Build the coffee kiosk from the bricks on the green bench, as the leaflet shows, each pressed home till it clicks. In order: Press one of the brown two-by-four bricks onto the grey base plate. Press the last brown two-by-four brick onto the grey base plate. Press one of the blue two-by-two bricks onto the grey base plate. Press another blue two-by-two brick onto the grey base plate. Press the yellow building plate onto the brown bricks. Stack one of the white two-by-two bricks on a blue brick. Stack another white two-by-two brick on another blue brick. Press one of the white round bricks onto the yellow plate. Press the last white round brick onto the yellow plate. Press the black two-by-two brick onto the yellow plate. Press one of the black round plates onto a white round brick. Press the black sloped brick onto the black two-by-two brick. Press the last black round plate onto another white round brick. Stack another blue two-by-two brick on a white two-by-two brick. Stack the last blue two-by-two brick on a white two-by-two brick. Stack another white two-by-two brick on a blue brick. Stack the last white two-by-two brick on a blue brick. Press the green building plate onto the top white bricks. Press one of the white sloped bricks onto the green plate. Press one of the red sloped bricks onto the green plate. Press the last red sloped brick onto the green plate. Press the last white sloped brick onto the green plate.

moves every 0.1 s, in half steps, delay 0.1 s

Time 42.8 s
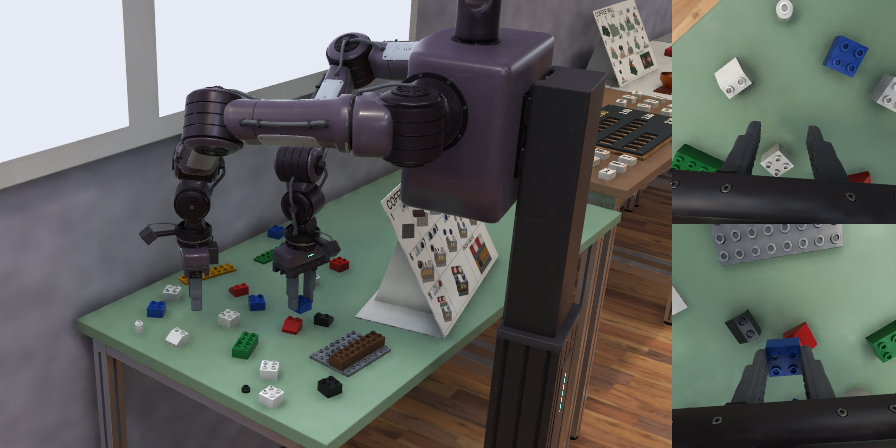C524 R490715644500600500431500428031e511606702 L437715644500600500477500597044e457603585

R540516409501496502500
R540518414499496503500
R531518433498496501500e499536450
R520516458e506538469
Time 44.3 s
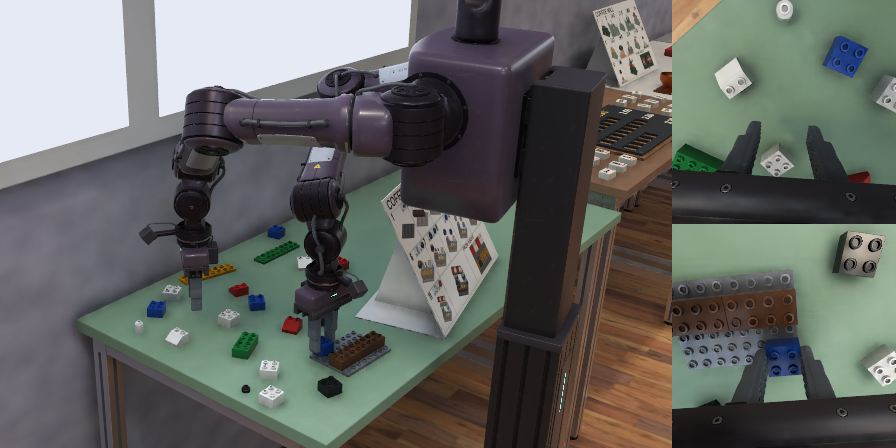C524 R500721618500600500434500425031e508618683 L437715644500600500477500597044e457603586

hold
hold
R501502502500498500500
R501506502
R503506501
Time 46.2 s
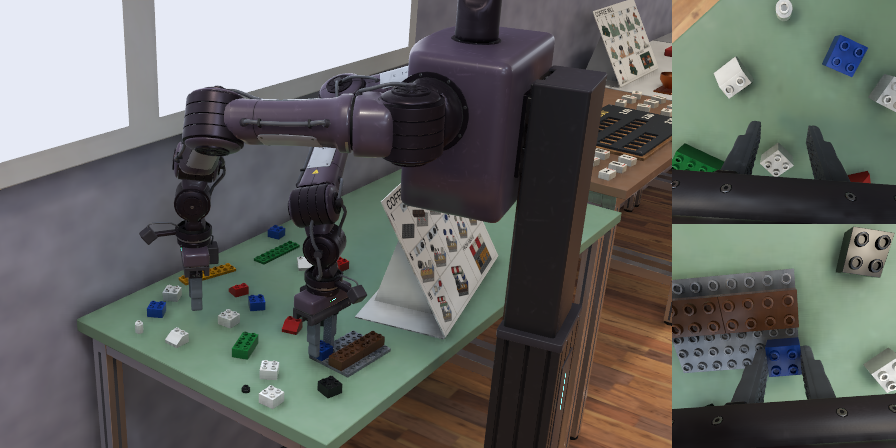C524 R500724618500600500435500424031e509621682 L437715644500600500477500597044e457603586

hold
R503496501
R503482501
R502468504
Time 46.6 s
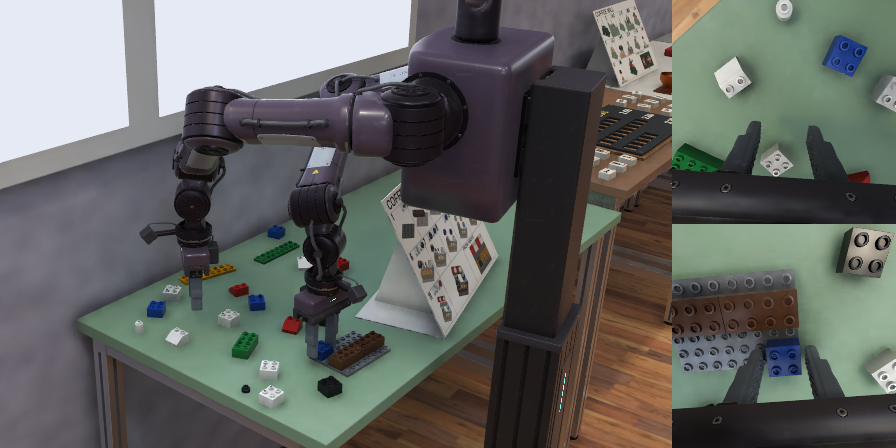C524 R500723618500600500435500424041e509621683 L437715644500600500477500597044e457603586

R495462518500508500500
R487462539500520500504
R473470567500534500500
R465478591500546500500
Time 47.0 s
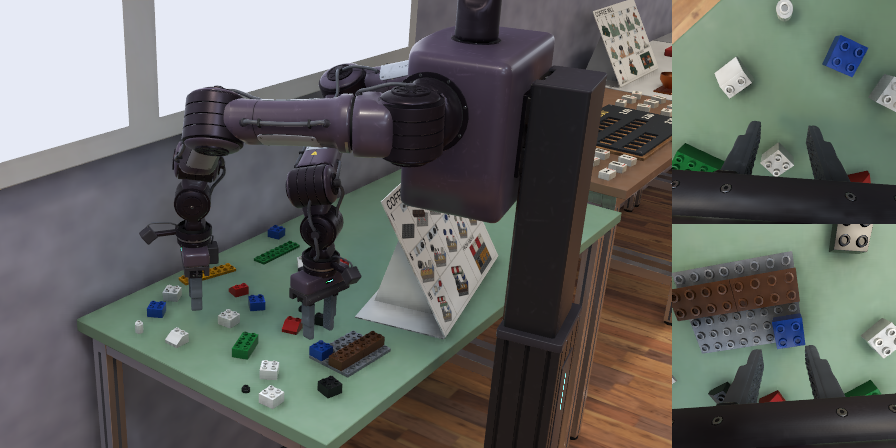C524 R497715624500600500427500431041e509617688 L437715644500600500477500597044e457603586

R461484602500552500500
R461488602500552500500
R462494599500552500500
R462496599500552500500
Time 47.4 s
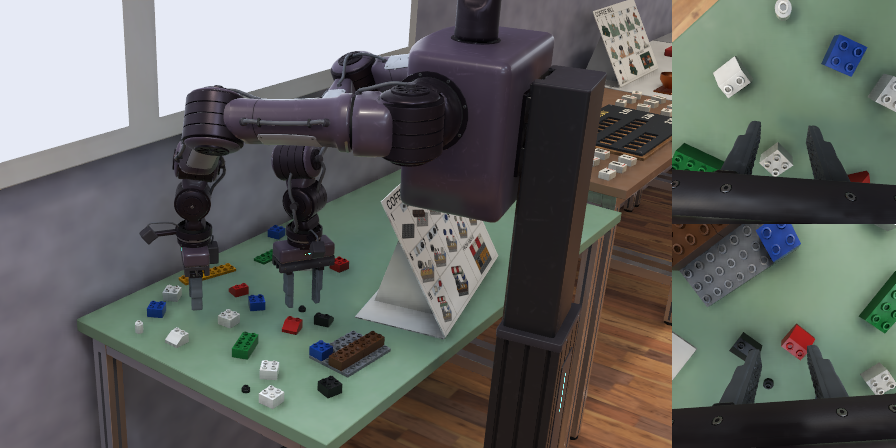C524 R489712646500600500407500464045e515615706 L437715645500600500477500597044e457603586

R460498600500552500500e531490554
R459500602500554500500
R459502602501554502500
R462504599501552502500 L503500501
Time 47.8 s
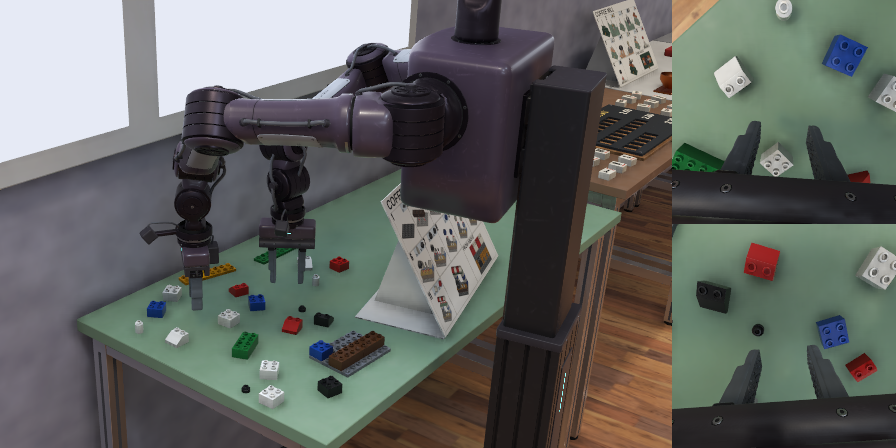C524 R480712668500600500400500505045e523613719 L437715645500600500477500597044e457603586

R462504599500550500500 L511502506
R460504600502552499500 L524502513
R460504600500552500500 L544504528
R460504600500552500500 L559506543
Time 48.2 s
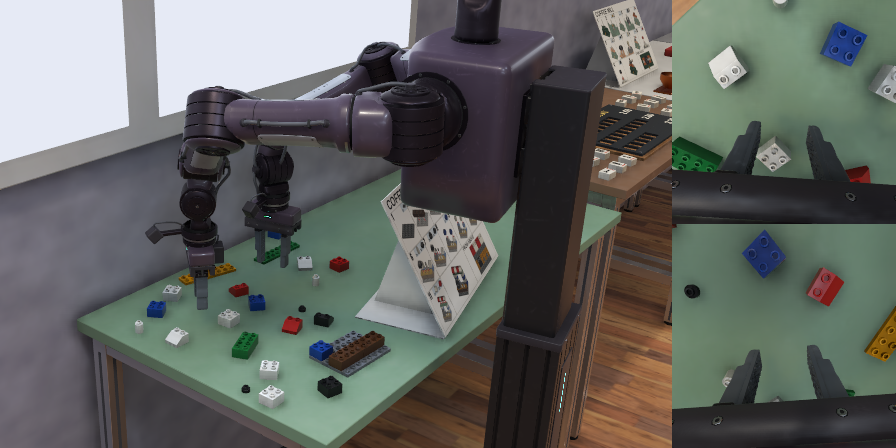C524 R471713691500600500410500543045e529613725 L441715647500600500477500597044e457603587

R462504599500552500500 L575508554e514512549
R464504595501550502500 L580510556
R472502574501538502500 L575510554
R480500547500526500500 L565510547
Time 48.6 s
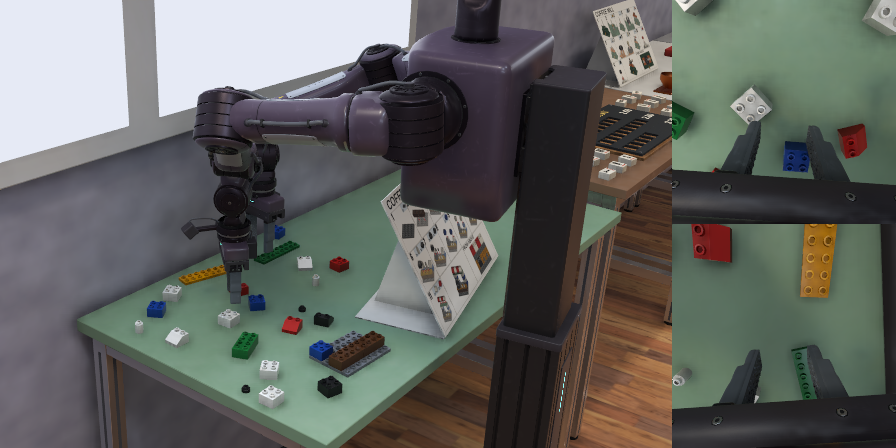C524 R463715712500600500433500574045e530615726 L457718659500600500477500597044e460606595

R489498520502512499500 L550508532
R499498503 L530506517
R501498497503500501500 L513504505
hold
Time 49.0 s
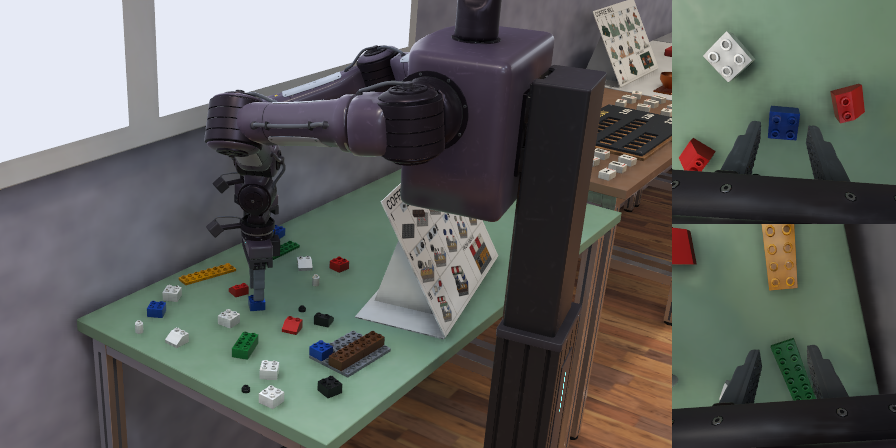C524 R461715717500600500439500579045e528615724 L466720665500600500477500597044e463609602

R504498498
hold
hold
hold
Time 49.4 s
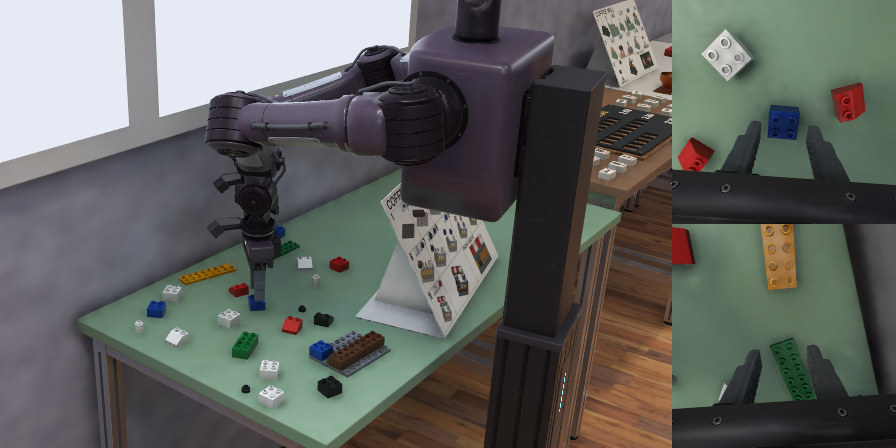C524 R461715717500600500439500579045e529615724 L466720665500600500477500597044e464609603

R502496495
L500498496
hold
R501498497
L501498497
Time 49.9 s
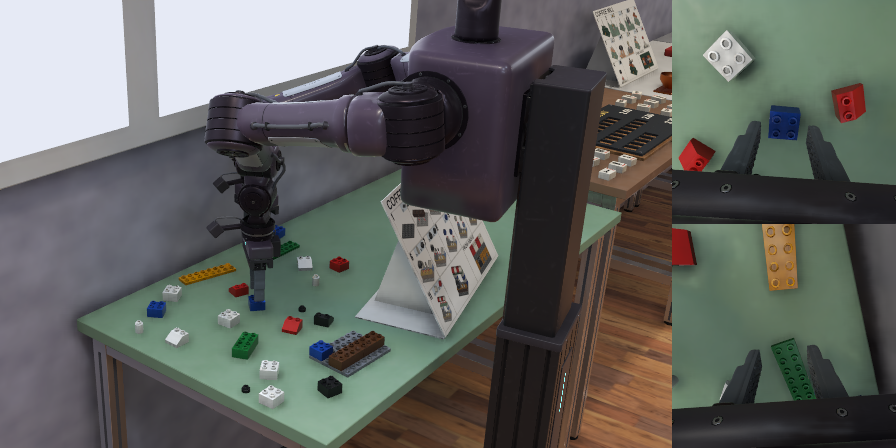C524 R461715717500600500439500579045e529615724 L466720665500600500477500597044e463609602

hold
L501504497
L501516497
L501522497500502500500
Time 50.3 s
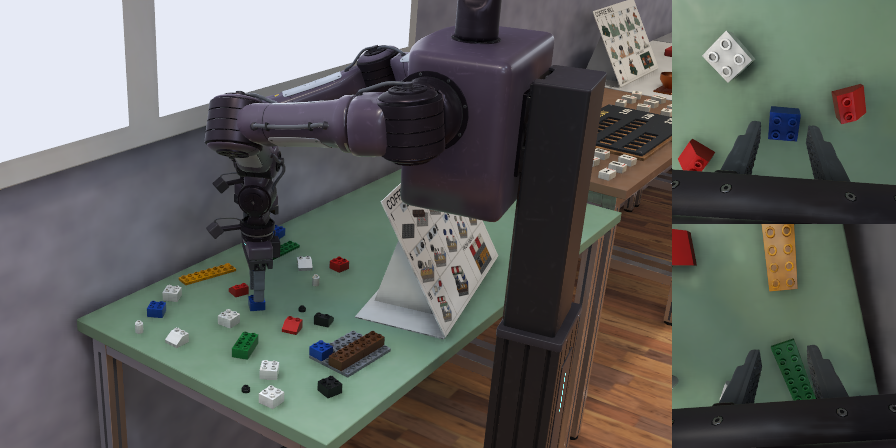C524 R461715717500600500439500579045e528615724 L466721665500600500477500597044e464610602

L501522497
L501516497
hold
hold
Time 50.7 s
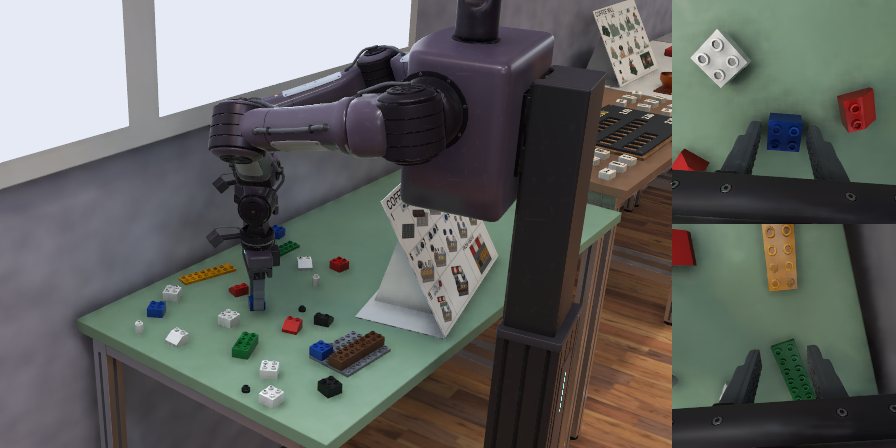C524 R461715717500600500439500579045e528615724 L466725665500600500478500598044e465613603

L501498497500500500460
L501498497500500500460
L502498499500500500460
L502498499500500500460
hold
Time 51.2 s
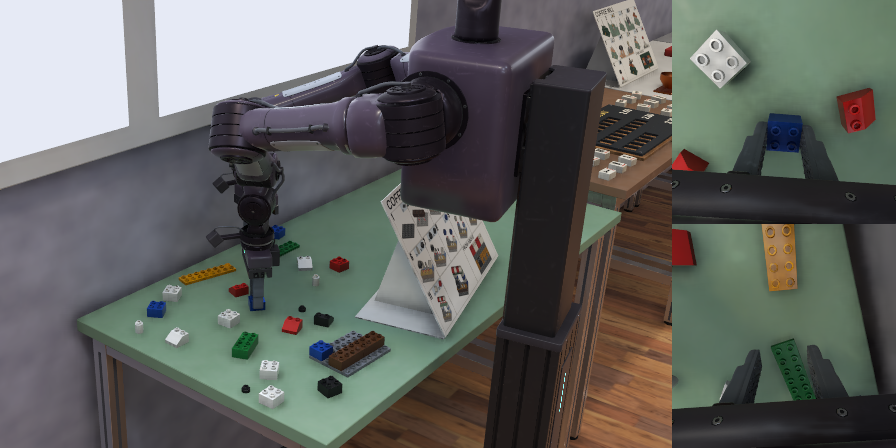C524 R461715717500600500439500579045e528615724 L466725665500600500478500598031e465613604

hold
L503496497
L505482496
L509466491500504500500
L528462480500516500500
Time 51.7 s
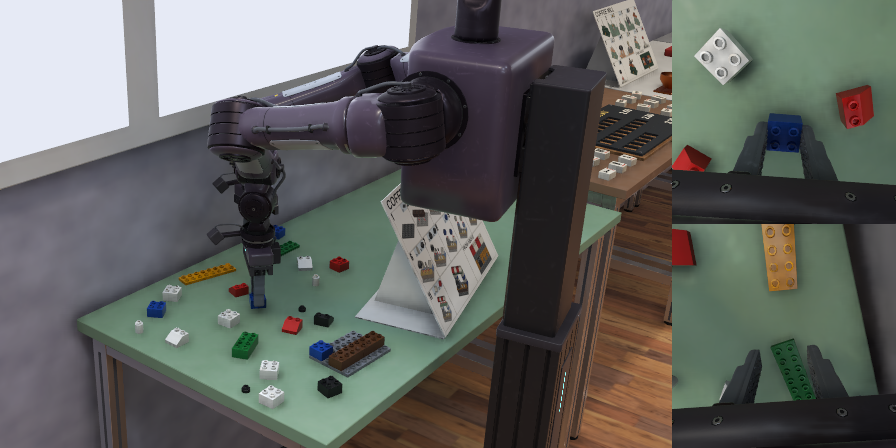C524 R461715717500600500439500579045e528615724 L466722665500600500478500598030e464612603

L552468470500526500500e488470483
L565474464500534500500e490472483
L572478460500538500500e492474488
Re492496493 L573484458500538500500e495482489
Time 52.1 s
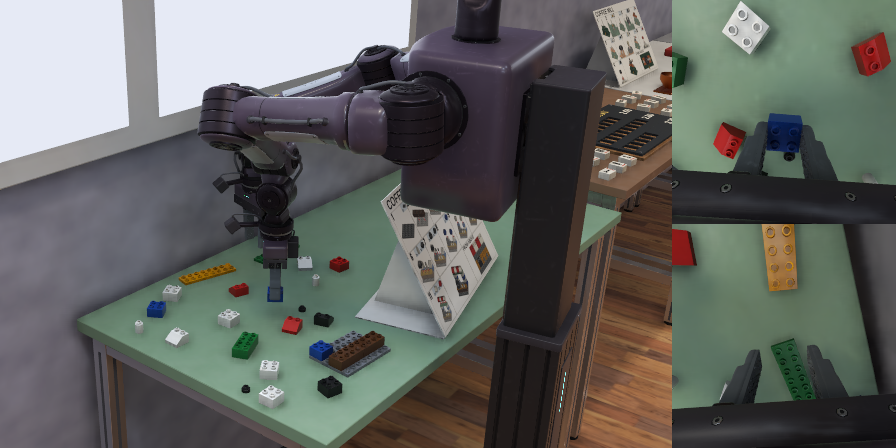C524 R461715717500600500439500579045e528615724 L477716658500600500500500600030e461605599

L573488458500538500500e497490493
L573492458499538498500e499494498
L573498458499538498500e502498505
L573502458500538500500e504502509
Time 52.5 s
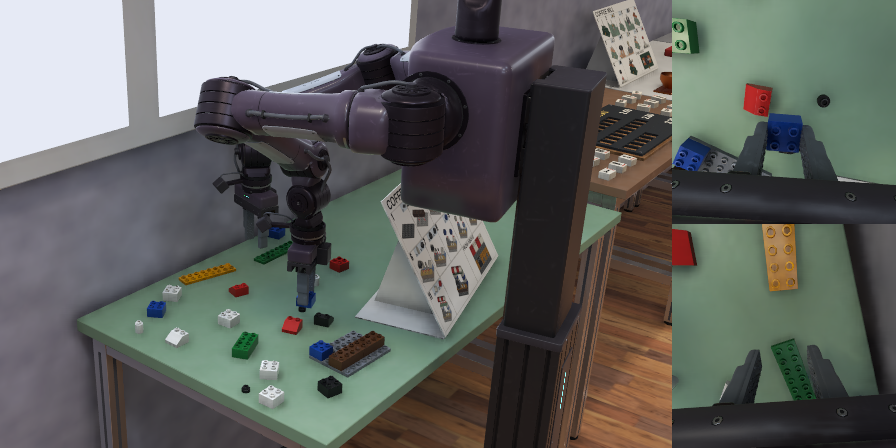C524 R461715717500600500439500579045e528614724 L493714649500600500529500596030e460602597

L574510460500538500500e507508516
L574520460500538500500e510516522
L570526461500536500500e511522524
L554526469500528500500e511524519
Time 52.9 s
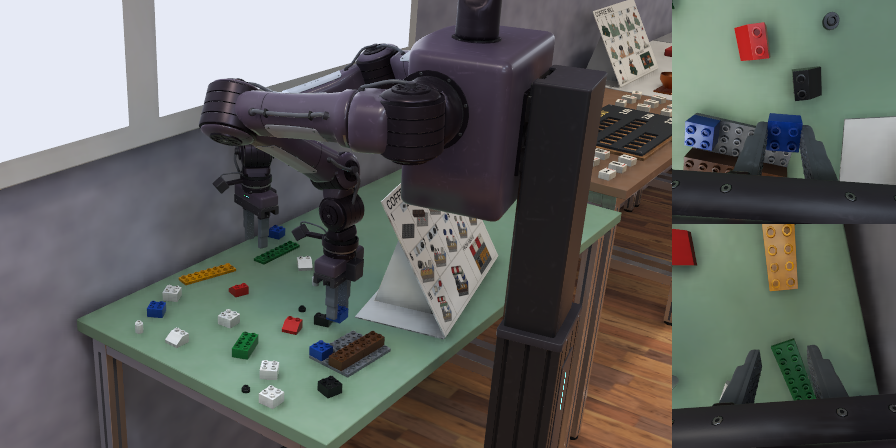C524 R461715717500600500439500579045e528614724 L509717640500600500555500583030e462604601

L537522479500520500500e509518516
L519512489
L506504495
L501500497500500500500
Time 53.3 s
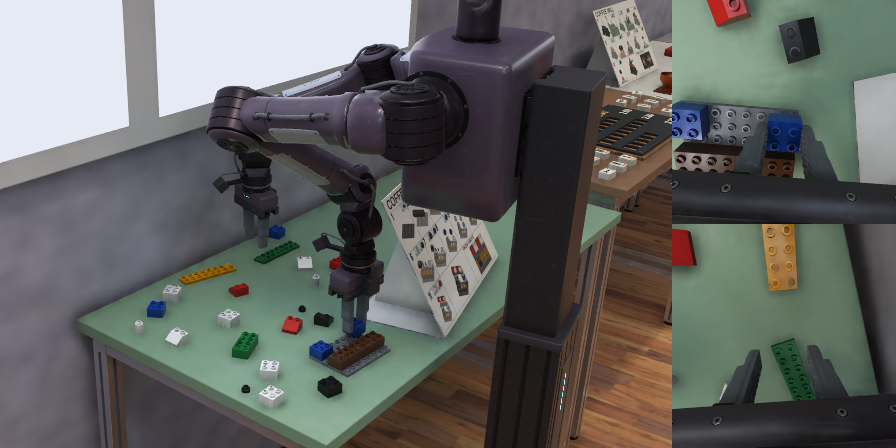C524 R461715717500600500439500579045e528614724 L515721636500600500565500576030e464608605

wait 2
L501502497
L499504498
L499506498
L501504497
